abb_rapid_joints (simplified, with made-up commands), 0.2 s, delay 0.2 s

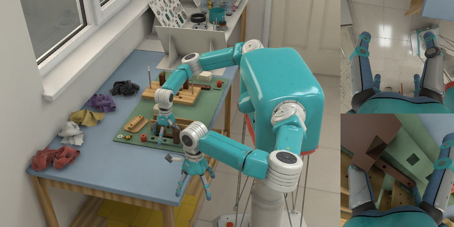R joints 64 38 -65 92 71 -88 88, 471 -151 22, 0 1 -100, 91 -41 0, 110, tips 0 -62 123, 96 0 108, 0 62 124, -96 0 108. L joints 66 92 -53 117 -77 92 -18, 384 397 219, 0 0 -100, 51 -86 0, 126, tips 0 73 123, 73 0 123, 0 -73 123, -73 0 123. Torso joints 407. Base. Camera 460 1419 1224, -1 -82 -57, -100 5 -6
T_ROB_R: MoveAbsJ [63.9,38.0,-65.1,92.1,71.5,-87.9,88.1], v10, fine, tool0;
T_ROB_R: g_MoveTo 110.0;
T_ROB_R: Set_thumb [0.0,-61.7,123.4];
T_ROB_R: Set_index [96.2,0.0,108.3];
T_ROB_R: Set_middle [0.0,61.7,123.5];
T_ROB_R: Set_ring [-96.4,0.0,108.1];
T_ROB_L: MoveAbsJ [66.3,92.2,-53.0,116.7,-77.2,92.3,-17.7], v10, fine, tool0;
T_ROB_L: g_MoveTo 126.1;
T_ROB_L: Set_thumb [0.0,72.7,123.1];
T_ROB_L: Set_index [72.8,0.0,123.1];
T_ROB_L: Set_middle [0.0,-72.8,123.1];
T_ROB_L: Set_ring [-72.8,0.0,123.1];
Set_torso [406.9];
Set_base [0.0,0.0,0.0];

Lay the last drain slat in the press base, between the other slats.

T_ROB_R: g_MoveTo 88.3;
T_ROB_R: Set_thumb [0.0,-60.8,124.0];
T_ROB_R: Set_index [96.2,0.0,108.4];
T_ROB_R: Set_middle [0.0,52.9,124.0];
T_ROB_R: Set_ring [-95.4,0.0,109.1];
